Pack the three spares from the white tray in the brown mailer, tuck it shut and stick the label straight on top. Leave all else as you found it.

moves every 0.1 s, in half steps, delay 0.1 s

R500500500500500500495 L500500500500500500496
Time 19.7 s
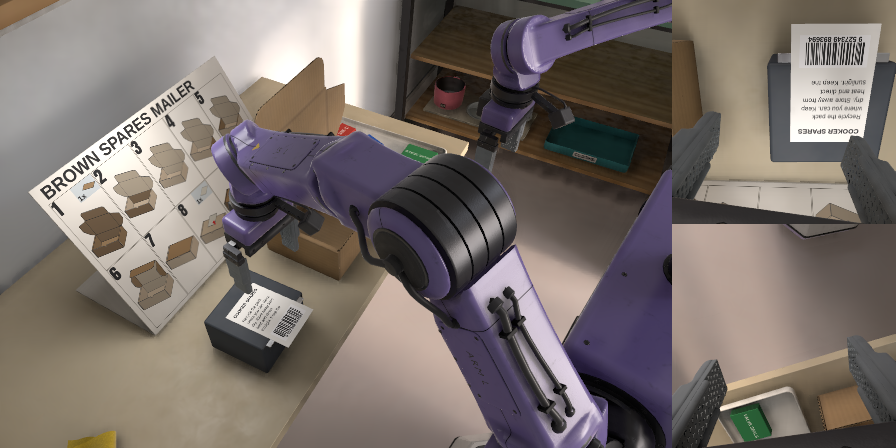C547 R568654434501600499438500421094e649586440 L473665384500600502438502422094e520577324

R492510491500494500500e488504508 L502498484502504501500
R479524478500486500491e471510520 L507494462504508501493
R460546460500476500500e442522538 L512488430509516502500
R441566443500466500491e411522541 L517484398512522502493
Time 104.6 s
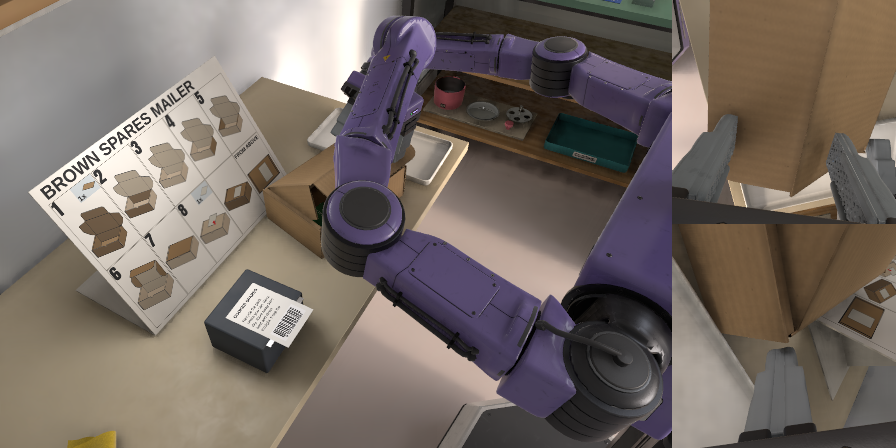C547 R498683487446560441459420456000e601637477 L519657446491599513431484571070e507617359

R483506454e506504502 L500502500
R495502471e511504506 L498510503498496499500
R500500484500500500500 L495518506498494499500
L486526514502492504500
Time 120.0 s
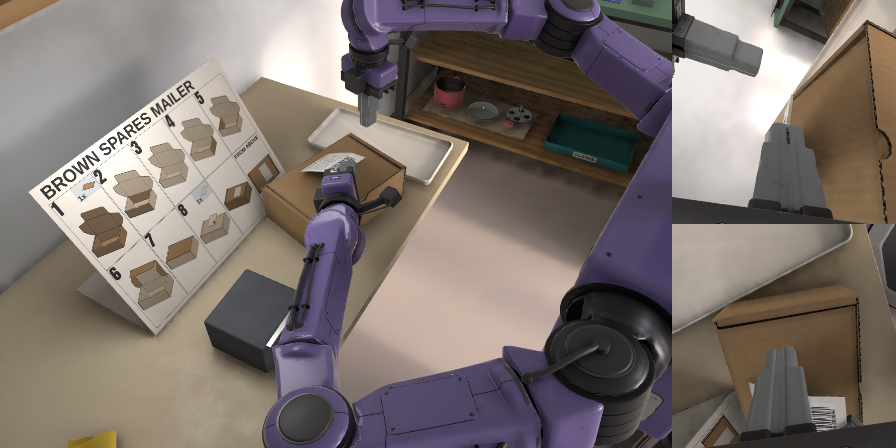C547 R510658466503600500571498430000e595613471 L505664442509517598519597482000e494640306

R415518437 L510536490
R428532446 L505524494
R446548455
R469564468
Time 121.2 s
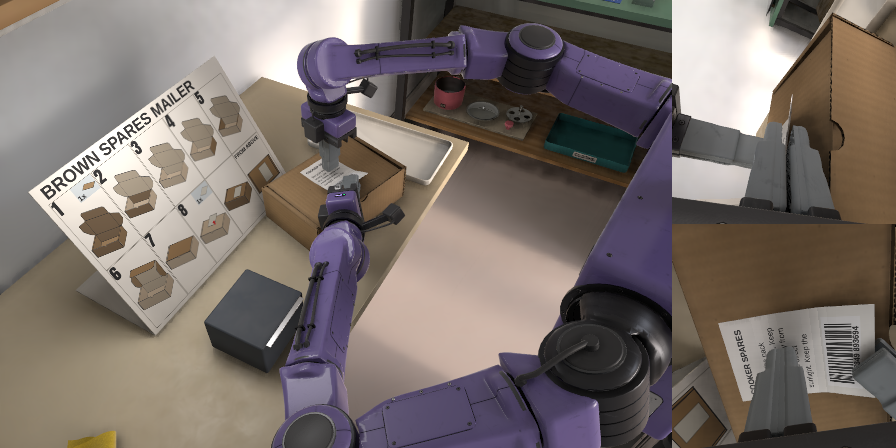C547 R493672452502600501571499430000e579619456 L506671440509516598519597482007e495647304

R502524501e501520506
R502532501e501522506
R502532501
R500524500
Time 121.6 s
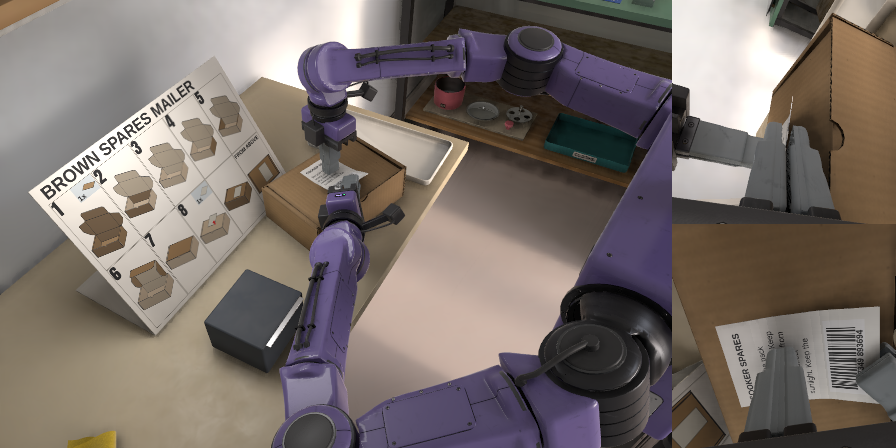C547 R493675452502600501571499430000e579621456 L506671440509516598519597482007e495647304

R500516500 L502498497
L504498482
L506498467500502500500
L508496448500506500500
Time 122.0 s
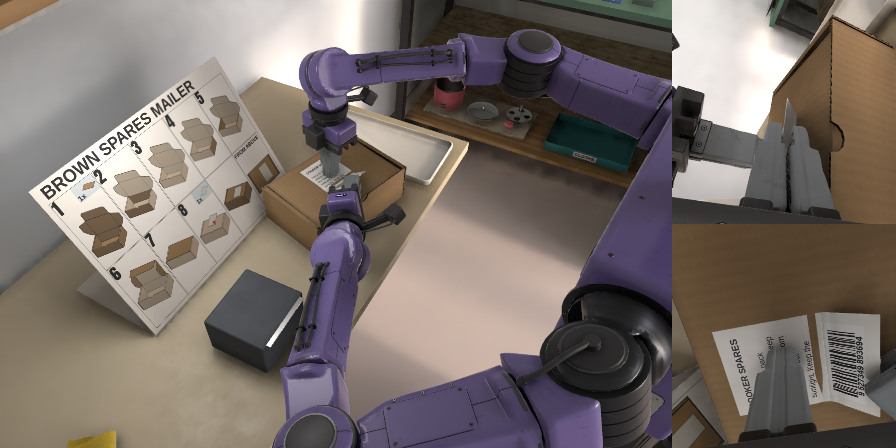C547 R493676452502600501571500430000e579622456 L507671440509516598519597482007e495647304

L504492431500508500510
L484482418500510500500
R500510500 L460470409500508500517
R500502500 L432456402500502500500e527434412
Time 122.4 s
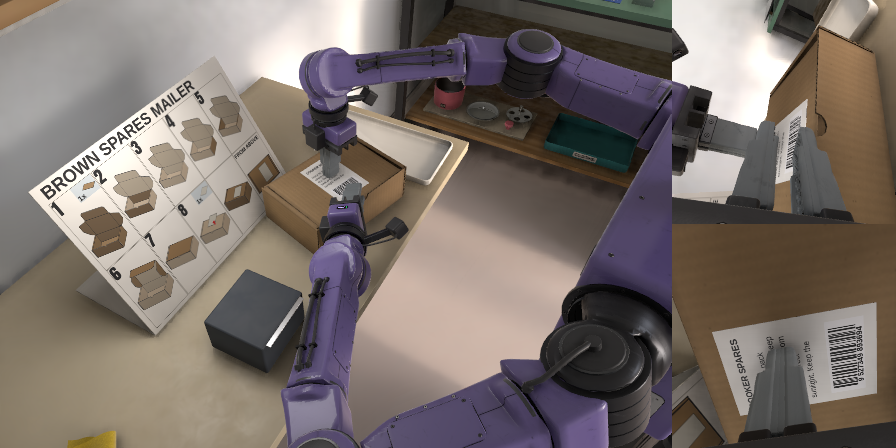C547 R493676452502600501571500430000e579622456 L508669430512516598518597482017e497643295

R501492498498500499514 L415446404501496498506
R507482495498500499506 L420448418500492497500
R512476489498500499531 L436458439
R513478487 L460472463500496500500
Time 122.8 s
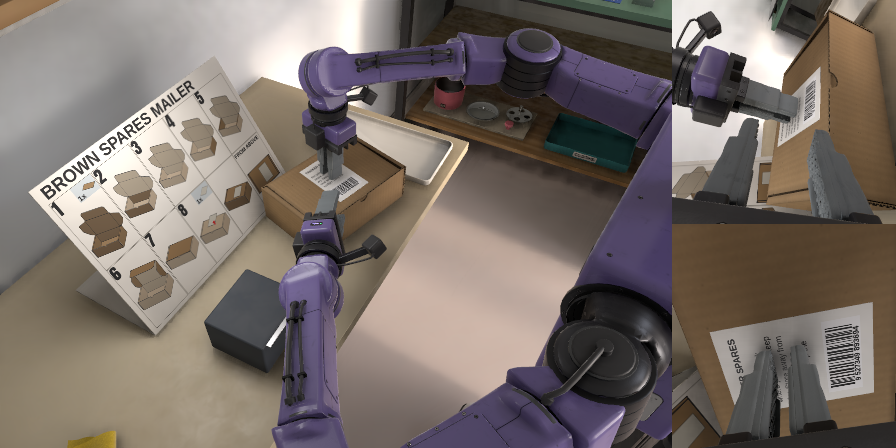C547 R493676452502600501571499430003e580622457 L497663416512516598518597482040e501634282

R512488489500500500540 L479486481
R509498492500500500529
R508502493500500500507
R507508495
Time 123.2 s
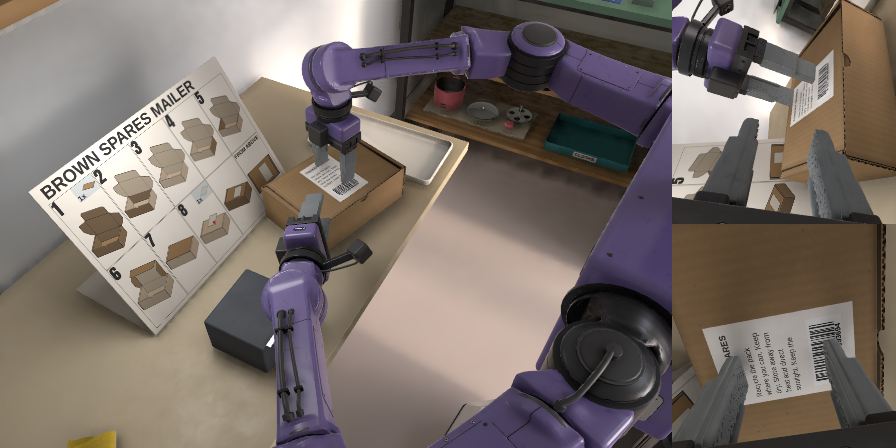C547 R495673450502600500571499430060e581620458 L492659411510516598518597482040e503631278

R505514497
R504522498
R501528498
R501526498
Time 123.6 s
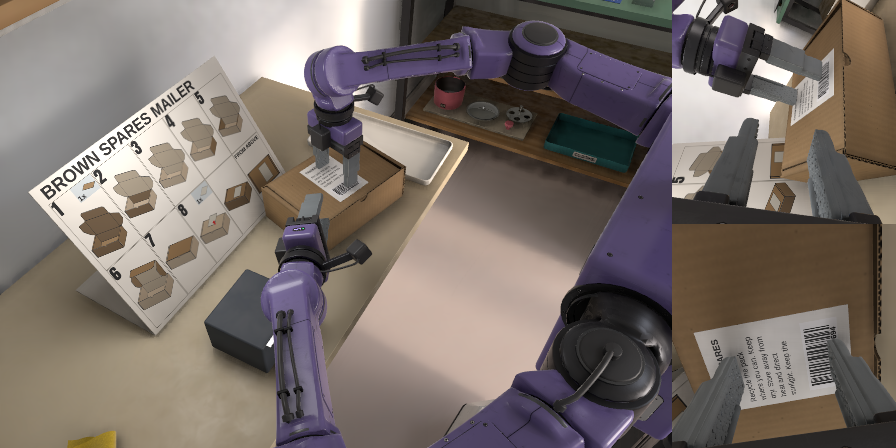C547 R496675450502600501571499430066e582620459 L492659411510516598518597482040e503631278

R501520498
hold
hold
hold
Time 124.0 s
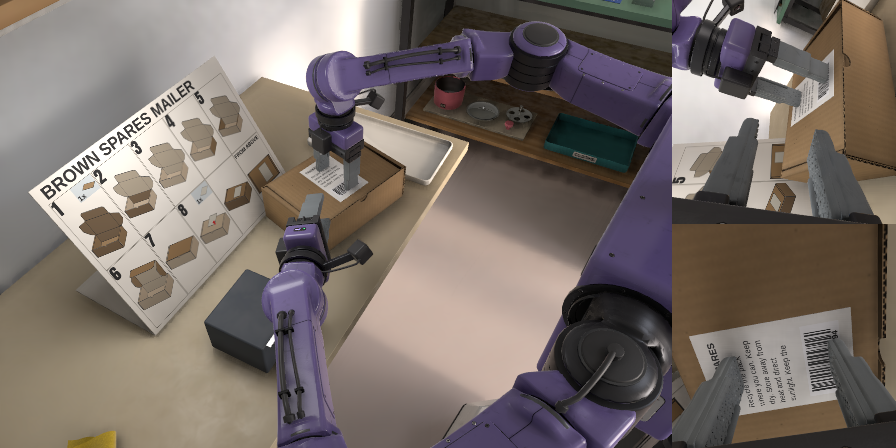C547 R496676450501600502571501430066e582621460 L492659411510516598518597483040e503631278

hold
hold
L495502503
hold
hold
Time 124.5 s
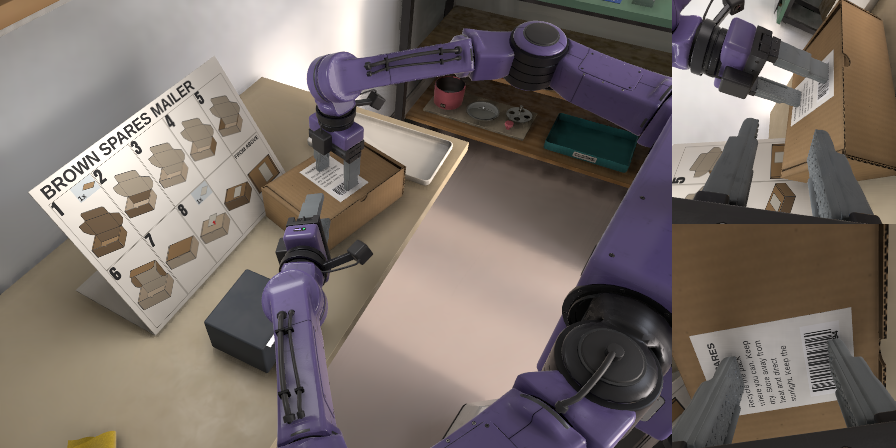C547 R496676450500600502571501430066e582620460 L492659411510516598518597483040e503631278

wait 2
R500492500
R504464501495500496505e503490500
R520428513e516470512
R543400526e538454533
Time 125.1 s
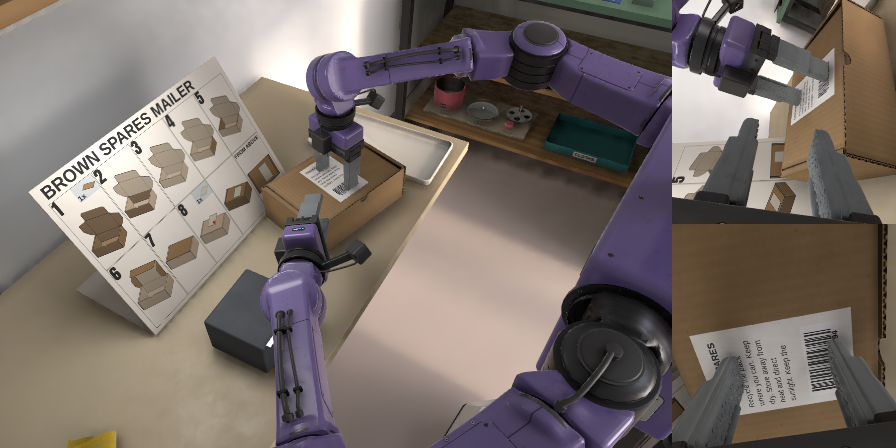C547 R496676450501600501571500430071e582620460 L491659411510516598518597482040e503631278

R573400543e565448557 L503498500
R598416557498500499505e588454573
R612432568e606464579
R620442575500500497504e612470574
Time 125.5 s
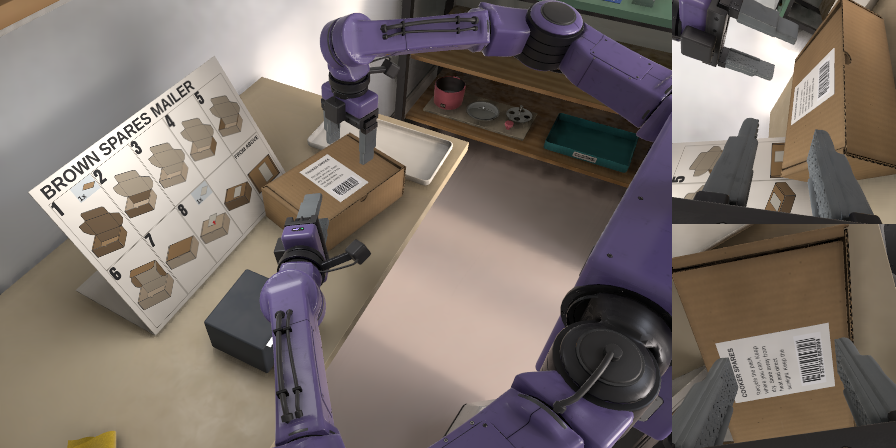C547 R504661455501600501571499430076e590613466 L491659411510516598518597482040e503631278

R621444576e617474565
R618446571e609478553
R589462553
R552478531
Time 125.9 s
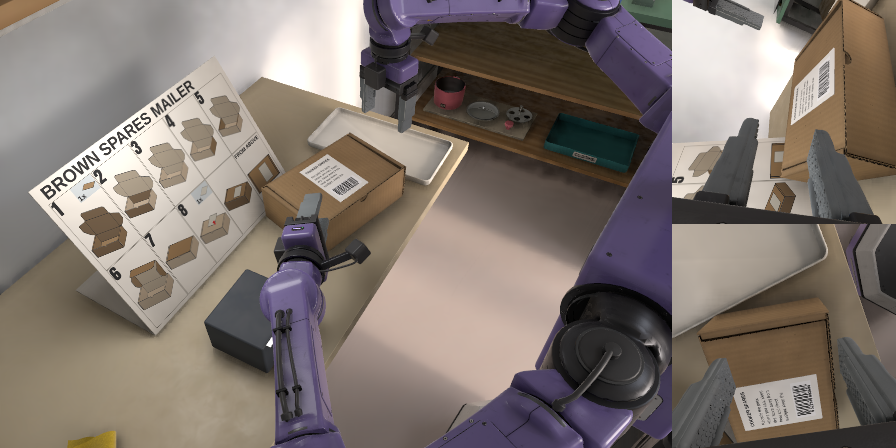C547 R522653466501600501571499430080e607609477 L491659412510516598518597482040e503631278

R523492513
hold
hold
hold
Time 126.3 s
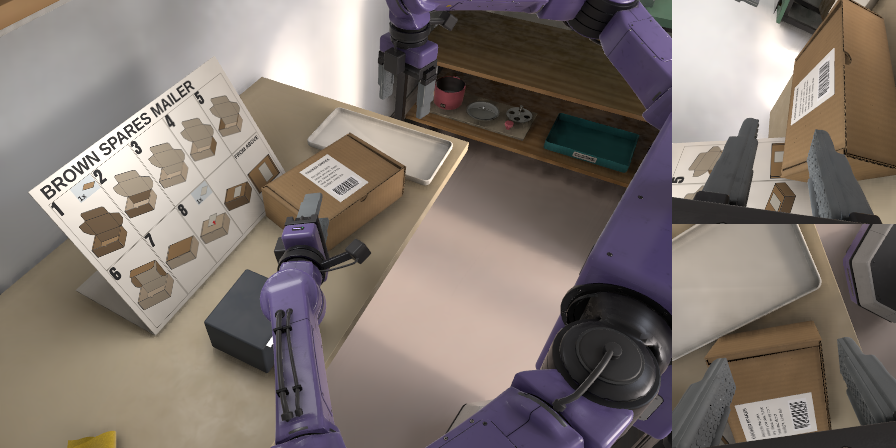C547 R528650470502600500571499430080e613608480 L491659412510516598518597482040e503631278

hold
R500500500
hold
hold
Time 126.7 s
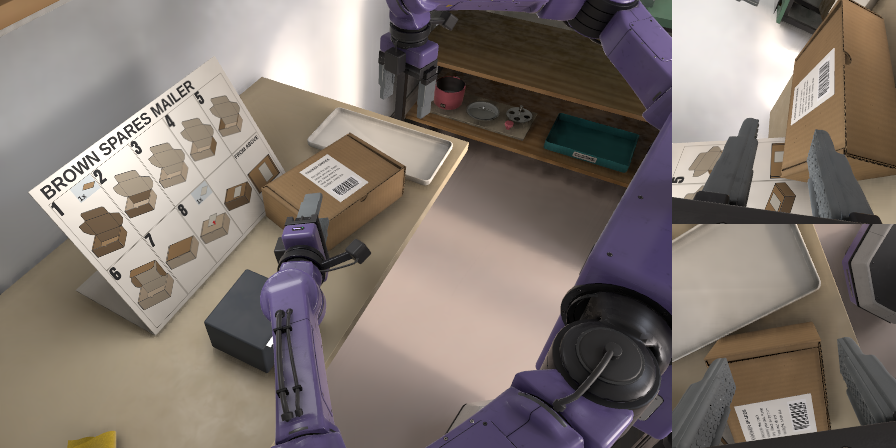C547 R529650470503600500571498430080e613608480 L491659412510516598518597482040e503631278

hold
hold
hold
hold
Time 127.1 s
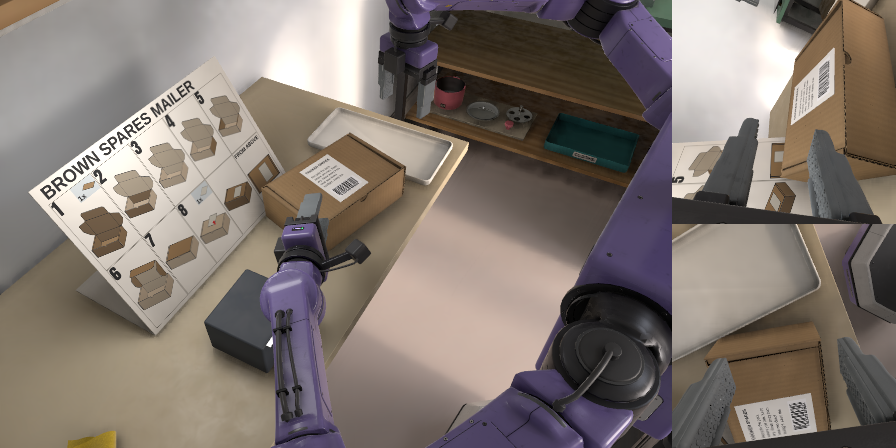C547 R529650470503600500571498430080e613608480 L491659412510516598518597482040e503631278

hold
hold
hold
hold
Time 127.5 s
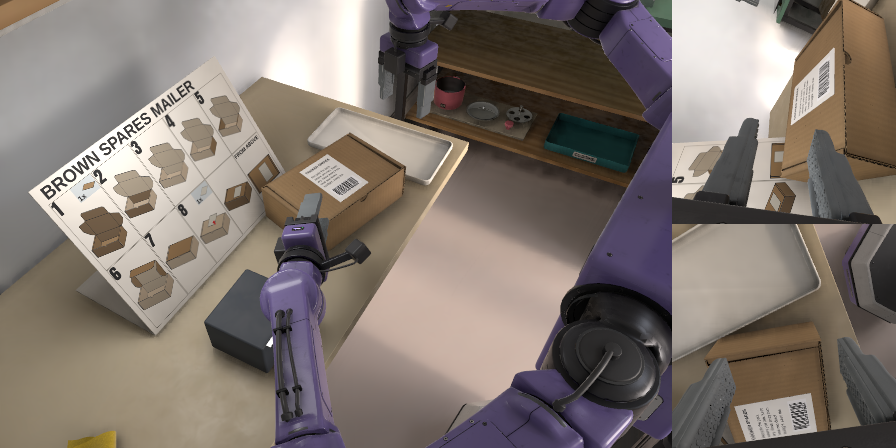C547 R529650470503600500571498430080e613608480 L491659412510516598518597482040e503631278

done
